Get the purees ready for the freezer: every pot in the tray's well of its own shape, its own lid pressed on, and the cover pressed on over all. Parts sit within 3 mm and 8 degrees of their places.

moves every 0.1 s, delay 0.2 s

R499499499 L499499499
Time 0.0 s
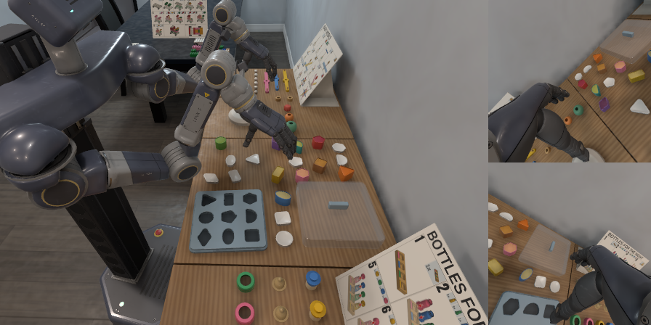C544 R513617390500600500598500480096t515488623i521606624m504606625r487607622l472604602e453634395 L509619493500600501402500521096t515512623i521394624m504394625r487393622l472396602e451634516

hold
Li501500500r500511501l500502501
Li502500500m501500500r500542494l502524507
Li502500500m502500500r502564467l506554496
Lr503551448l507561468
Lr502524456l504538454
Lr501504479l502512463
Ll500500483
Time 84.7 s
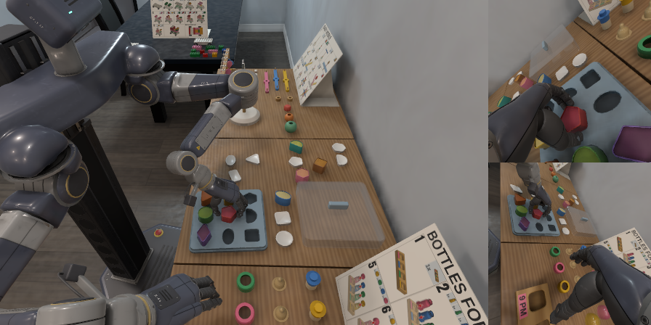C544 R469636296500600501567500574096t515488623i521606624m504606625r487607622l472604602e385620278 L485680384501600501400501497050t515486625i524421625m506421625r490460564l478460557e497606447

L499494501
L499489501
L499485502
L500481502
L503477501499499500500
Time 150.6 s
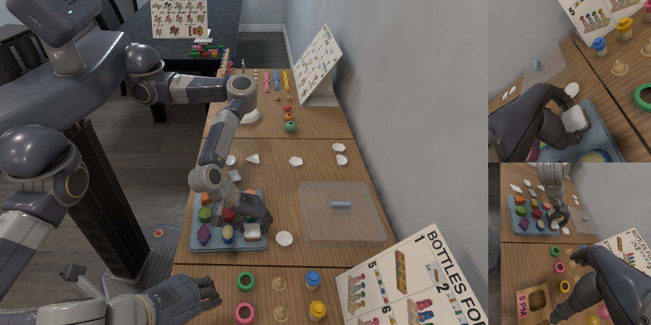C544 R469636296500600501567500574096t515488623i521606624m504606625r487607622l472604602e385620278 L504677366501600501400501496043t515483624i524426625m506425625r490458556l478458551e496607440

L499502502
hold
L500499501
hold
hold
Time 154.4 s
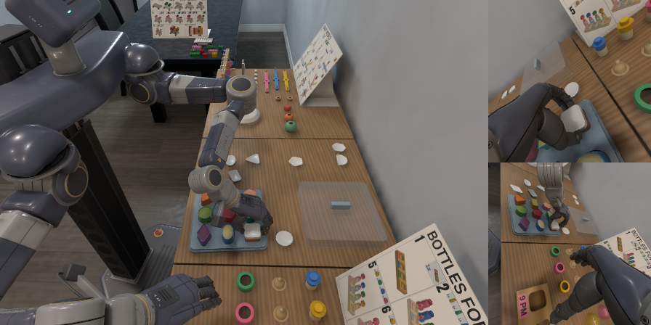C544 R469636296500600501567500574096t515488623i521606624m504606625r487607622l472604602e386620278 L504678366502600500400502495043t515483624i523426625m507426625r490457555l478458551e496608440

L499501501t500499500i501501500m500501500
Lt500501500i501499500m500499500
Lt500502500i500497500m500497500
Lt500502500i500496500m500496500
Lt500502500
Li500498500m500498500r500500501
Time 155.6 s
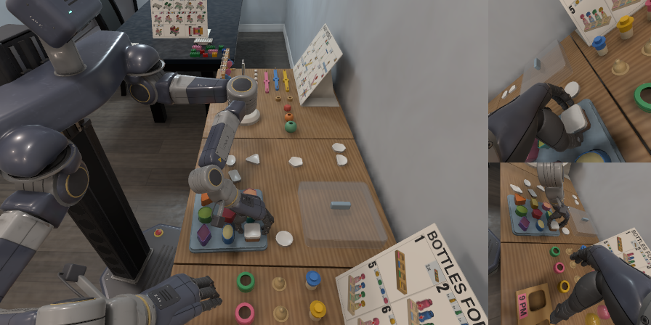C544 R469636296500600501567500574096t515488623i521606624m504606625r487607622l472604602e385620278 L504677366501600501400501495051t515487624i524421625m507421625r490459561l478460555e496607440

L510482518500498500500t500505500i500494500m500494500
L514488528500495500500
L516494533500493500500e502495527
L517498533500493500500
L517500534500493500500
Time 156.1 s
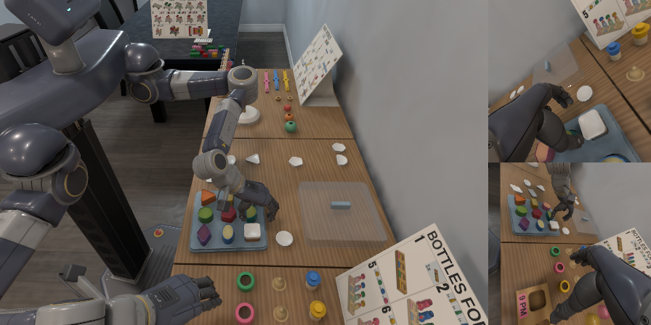C544 R469636296500600501567500574096t515488623i521606624m504606625r487607622l472604602e385619278 L508669374501600501400501491061t515491624i524415625m507415625r490460566l479461559e497603448

L517500534500493499500e499497528
L517501535500493499500
L517500535500493500500
L518500535501493500500e495497528
L519499535501493500500
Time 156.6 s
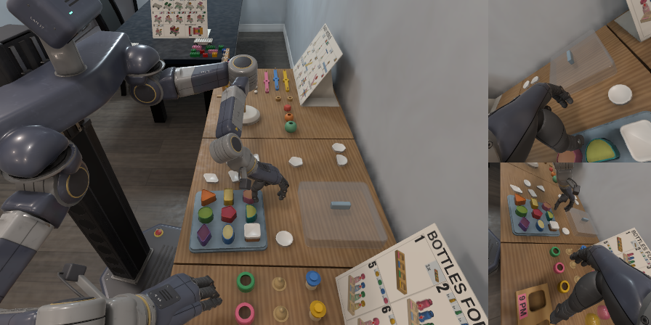C544 R469635296500600501567500574096t515488623i521606624m504606625r487607622l472604602e386620278 L518669392502600501403502478062t515491624i524415625m507415625r490460566l479461559e496601464

L519499535500493500500e493496527
L519498535500493500500
L517500534500493500500
L516500533500493500500e492498521
L517499534500494499500
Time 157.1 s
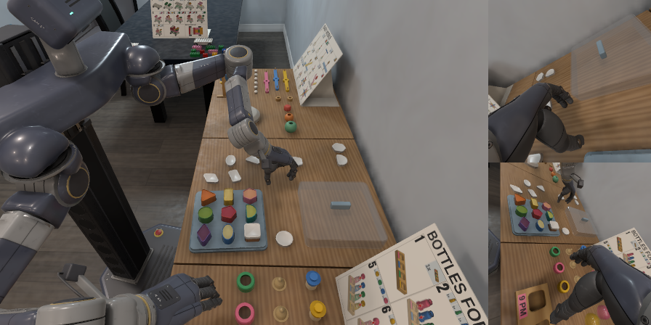C544 R469635296500600501567500574096t515488623i521606624m504606625r487607622l472604602e386620278 L528669412501600501406502465062t515491624i524415625m507415625r490460566l479461559e493599479

L517500534500494499500
L517501533500493500500e491498516
L519499533500493500500
L518499533500493500500
L517499534500493500500e493499513
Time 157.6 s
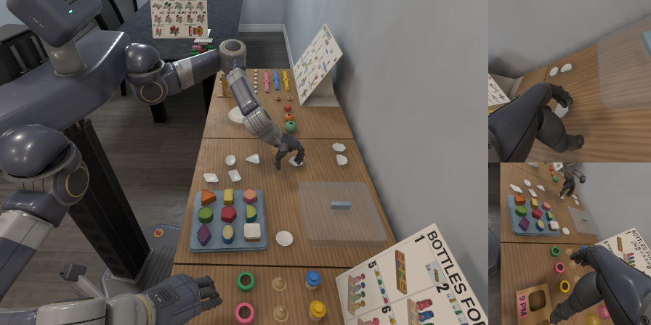C544 R469636296500600500567500574096t515488623i521606624m504606625r487607622l472604602e386620278 L538669432501600501412502452062t515491624i524415625m507415625r490460566l479461559e486599492

L515503532500493499500
L514509530501493499500
L509520520501495500500
L505528510500497500500e502514498
L502529504500498499500
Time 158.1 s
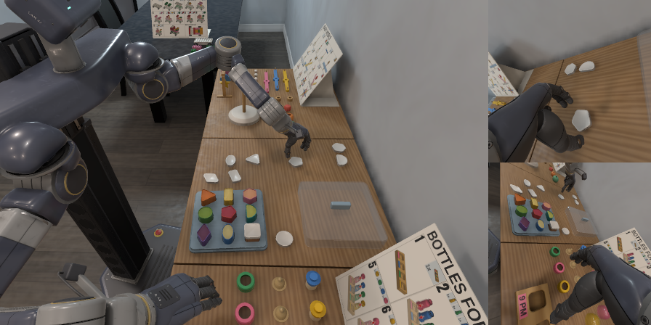C544 R469636296500600500567500574096t515488623i521606624m504606625r487607622l472604602e385619279 L547671448501600502419502442062t515491624i524415625m507415625r490460566l479461559e483600498

L500523502
L499515502
L499508502
L500503501
hold
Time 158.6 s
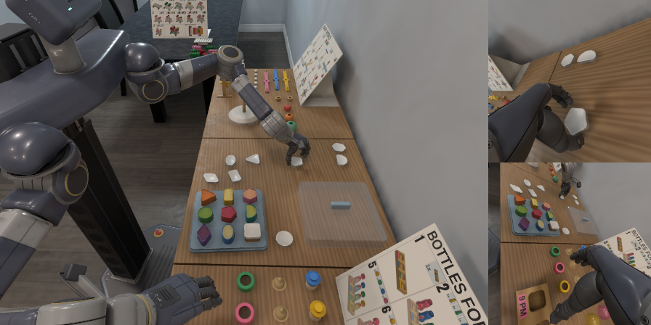C544 R470636296500600500567500574096t515488623i521606624m504606625r487607622l472604602e385619279 L548684451501600502421502439062t515491624i524415625m507415625r490460566l479461559e483607497

hold
hold
hold
L499502501t500496500i500504500m500504500
L499503501t500494500i500503500m500502500r500500499
L499503501t500497500i500503500m500503500r499500500
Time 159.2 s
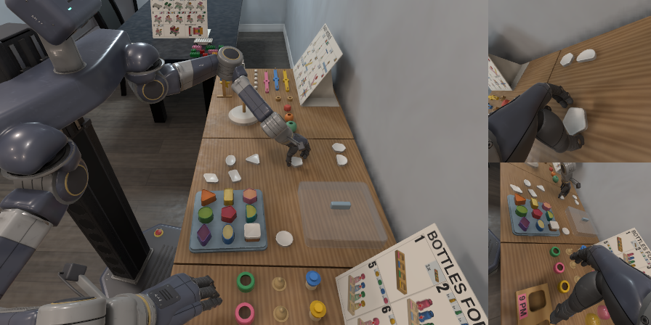C544 R469636296500600500567500574096t515488623i521606624m504606625r487607622l472604602e385619279 L548685451501600502421503439061t515491624i524416625m507416625r490460566l479461559e483608497

L499502501t500495500i500502500m500502500
Lt500501500i500501500m500501500
hold
Lt500496500i500505500m500505500r501500500
hold
L499501500i500505500m500505500
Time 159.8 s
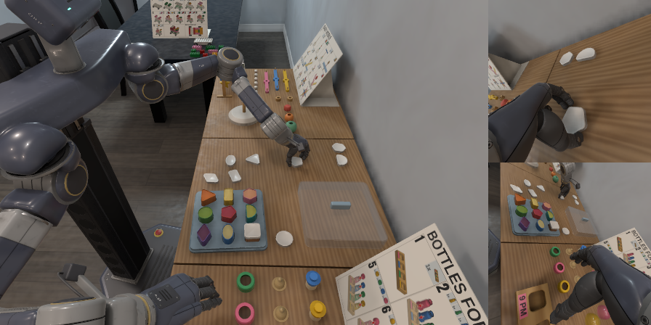C544 R469636296500600500567500574096t515488623i521606624m504606625r487607622l472604602e385619279 L548686451501600502421502439053t515487624i524420625m507419625r490460566l478461559e483608497

L500501500500500500500t499500500i500505500m500505500
Lt500497500i500501500m500501500
L499501501t501490499i499503500m500503499r500499498l500500499
Lt502482497i499505499m500505498r500500497l501500497
Lt502481497i499507499m499507498
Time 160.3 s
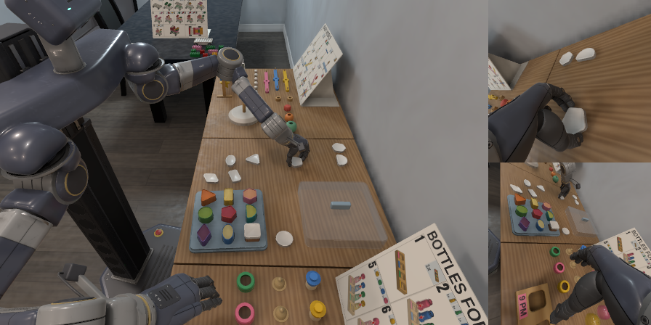C544 R469636296500600500567500574096t515488623i521606624m504606625r487607622l472604602e385619279 L549686451501600502421502439048t514487624i524424625m507424625r490460566l479461559e483608496

Lt502481497i499509498m499509498r500500497l501499497
L499499500i499510498m500509498r500500497l501499497
L499495500
L500488500t501482497i499509499r500500497l500500498
L500481501
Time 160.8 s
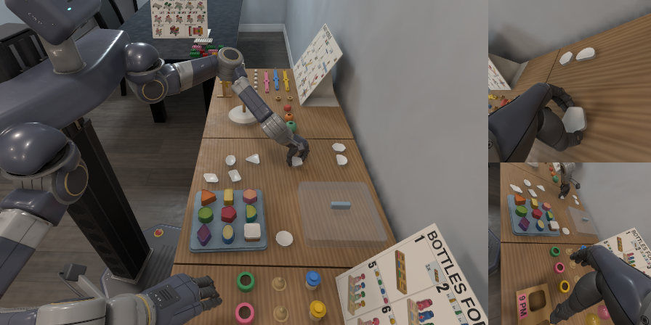C544 R469636296500600500567500574096t515488623i521606624m504606625r487607622l472604602e385619279 L548686451501600502421502439045t515484624i524424625m506425625r491460561l479460555e483608497

L500475501r499500497l500500498e499485502
L499470500500501500500
L493472495500503500500
L485480487500505500500r500499499l500499499
L480487481500506500500e500491498
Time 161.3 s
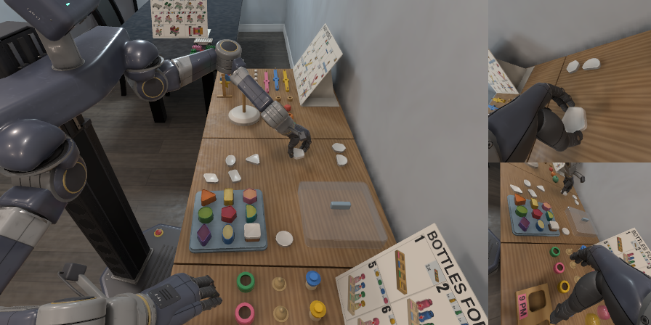C544 R469636296500600501567500574096t515488623i521606624m504606625r487607622l472604602e385618279 L548673451501600502420502440045t515484624i524424625m506425625r490460558l479460552e482602498

L477494478500507500500
L476498476500507500500r500499499l500499499
L476498475500506500500e506498492
L475500476500506501500
L475499477500506501500r500498499
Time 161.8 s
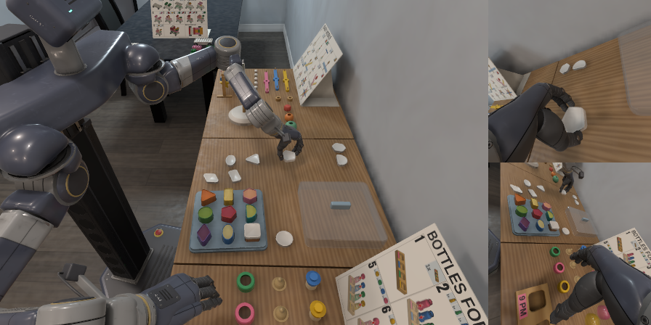C544 R469635296500600500567500574096t515488623i521606624m504606625r487607622l472604602e385620278 L536669437502600502413503451045t515484624i524424625m506425625r490459556l478459551e483598496

L476500477499507500500e507500489
L478500477500507500500
L477500477500507500500
L476501477500506500500
L476499477499506500500e508501483
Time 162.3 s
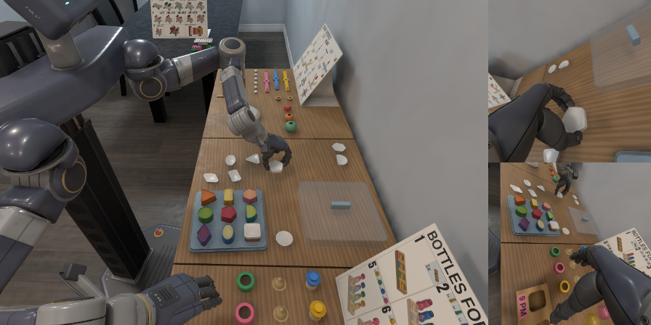C544 R469636296500600501567500574096t515488623i521606624m504606625r487607622l472604602e385618279 L524669425502600502408502462045t515484624i524424625m506425625r490457556l478458551e487598491

L475498477500507501500
L475498478500507501500
L475500477500506500500e508503478
L476501477500506500500
L477499477500506500500
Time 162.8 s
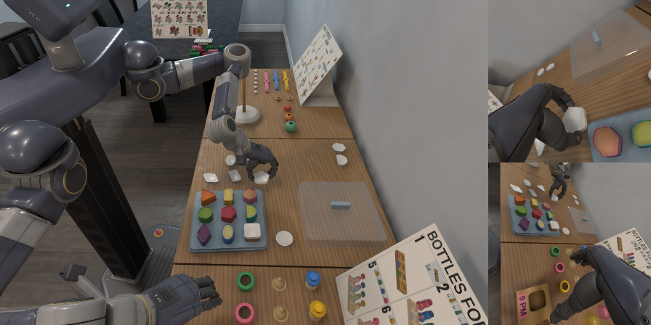C544 R469636296500600500567500574096t515488623i521606624m504606625r487607622l472604602e385619279 L511668412502600501404502473045t515484624i524424625m506425625r490457556l478458551e491600482

L477499477499507500500e507502474
L476501476499507500500
L475501476500506500500
L475501477500506500500
L476499477500507500500e502502471
